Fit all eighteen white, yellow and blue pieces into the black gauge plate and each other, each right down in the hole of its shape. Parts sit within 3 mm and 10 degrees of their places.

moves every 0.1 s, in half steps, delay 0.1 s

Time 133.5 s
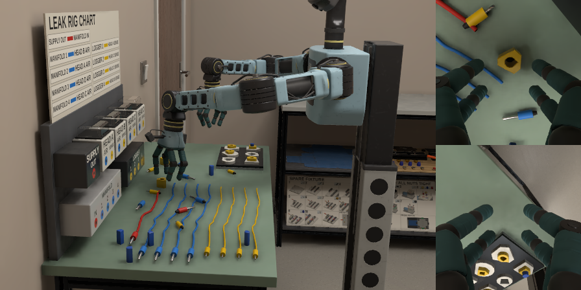C515 R495610761500600500577500564034t519475631i519525631m481525631r481475631e559560805 L462623639489599492441500581049t519532631i519467631m481467631r481533631e526554594

L502516500t500488500i500512500m500512500r500488500
Lt500495500i500506500m500505500r500495500
Lt500497499i500507498m500506498r500494498
Lt500492497i500515495m500512496r500488496
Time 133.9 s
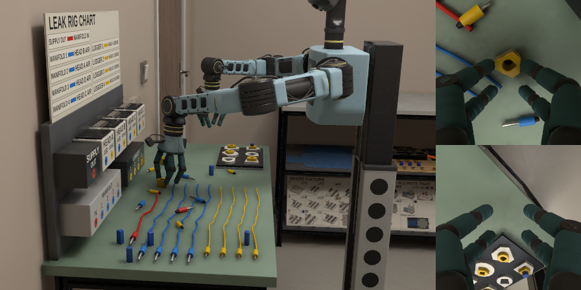C515 R495610761500600500577500564034t519475631i519525631m481525631r481475631e559560805 L462626639489599492442500581027t519520631i519477632m481479631r481521631e525555594

Lt500487495i500522492m500519493r500481493
L502496500i500520492m500515494
L508472505t500485495i500522492m500511496r500489496
L519444516500504500500m500506498r500494498
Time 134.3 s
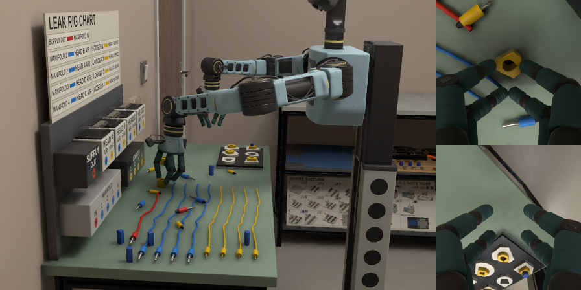C515 R495610761500600500577500564034t519475631i519525631m481525631r481475631e559560805 L462627639489599492442500581025t519520630i519479631m481493626r481506626e525556594

L548426546500516500500
L580426577500530500500e500466496
L604444601500542500500e496470504
L619464614500546498500
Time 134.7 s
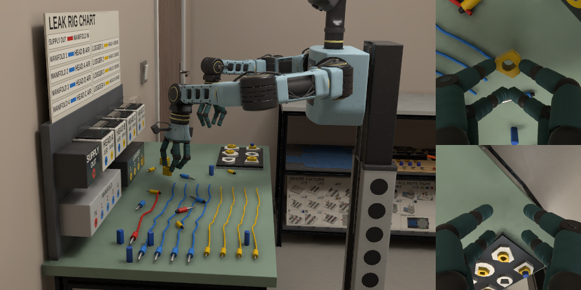C515 R495610761500600500577500564034t519475631i519525631m481525631r481475631e559560805 L468617645488599493448500586024t519519630i519478631m481494626r481506627e526551593

L625484619500550498500
L626494621500550498500
L628500621500550498500
L628502621500550498500
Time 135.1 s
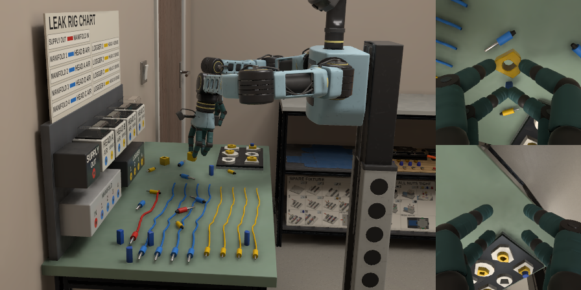C515 R495610762500600500577500564034t519475631i519525631m481525631r481475631e558561805 L487612665486599496473500596024t519519630i519478631m481494626r481506627e524549597

L623510617500548498500
L614520608500544498500
L591530586502532498500
L565534560502520498500
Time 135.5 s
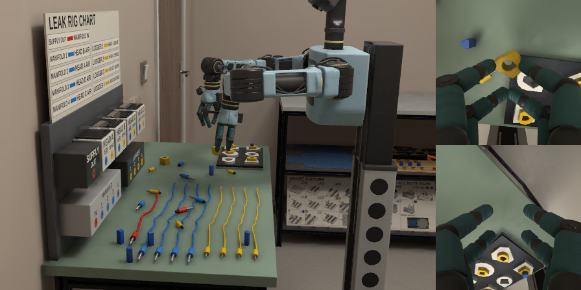C515 R495610762500600500577500564034t519475631i519525631m481525631r481475631e558560805 L507614685485599499500501600024t519519630i519478631m481494626r481506627e518550609

L538526531
L519514514
hold
hold
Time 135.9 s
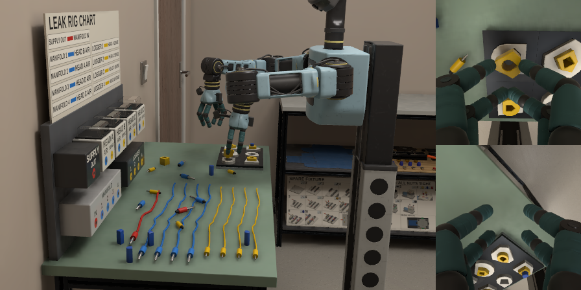C515 R495610762500600500577500564034t519475631i519525631m481525631r481475631e558560805 L515618693486599501509501600024t519519630i519478631m481494626r481506627e517553617

hold
hold
L502504498
L502508498498500500500
L502510498
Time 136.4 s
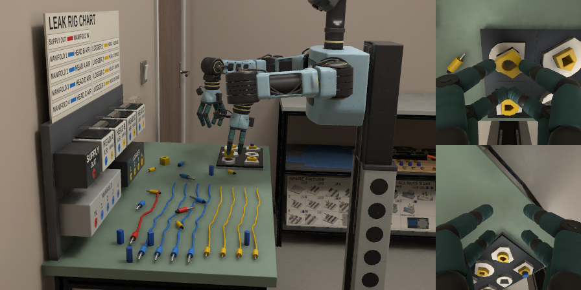C515 R495610762500600500577500564034t519475631i519525631m481525631r481475631e558560805 L515619693486599501509500600024t519519630i519478631m481494626r481506627e517553617

L502512498
L502512498
L502512498t500487496i500523491
L502512498
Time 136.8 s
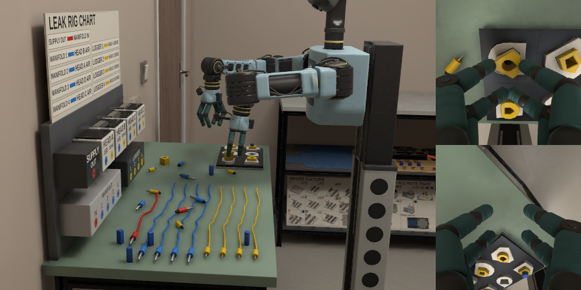C515 R495610762500600500577500564034t519475631i519525631m481525631r481475631e558560805 L515621693486599500509501600024t519519630i519478631m481494626r481506627e517554618

L502512498
L502512498
L502512498
hold
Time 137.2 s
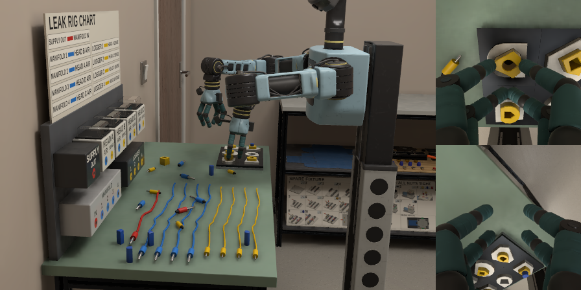C515 R495610762500600500577500564034t519475631i519525631m481525631r481475631e558560805 L515623693486599500509501600025t519519630i519478631m481494626r481506627e517555618

hold
hold
hold
L500500498t500493498i500512497m500503499r500497499
L500502498t500501500i500501500m500499500r500499500
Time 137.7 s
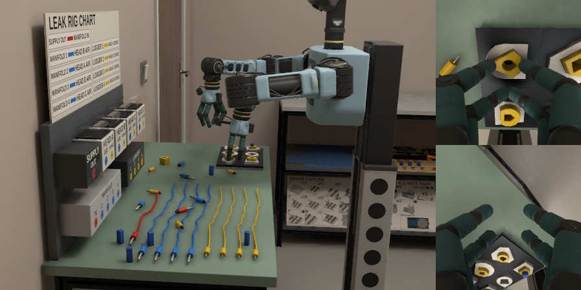C515 R495610762500600500577500564034t519475631i519525631m481525631r481475631e558560805 L515624693486599500509501600025t519519630i519478631m481494626r481506627e517556618

L502500498t500502500i500498500m500498500r500502500
L502496496t500504500i500496500m500496500r500504500
L501474484t500507500i500492500m500488502r500513502
L501452464500494500500t500507500i500493500m500486503r500515503
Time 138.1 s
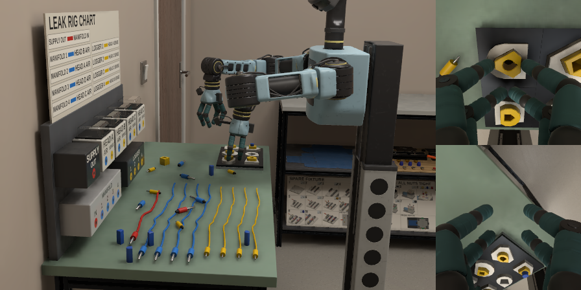C515 R495610762500600500577500564034t519475631i519525631m481525631r481475631e558561805 L515624693486599500509501600031t519523631i519475631m481490627r481509627e517556618

L501446420500480500500t500503500i500498500m500487503r500514503
L500454376500462498500i500501500m500491502r500510502
L501470344500450496500m500494502e556476360
L500482329500444494500m500496501
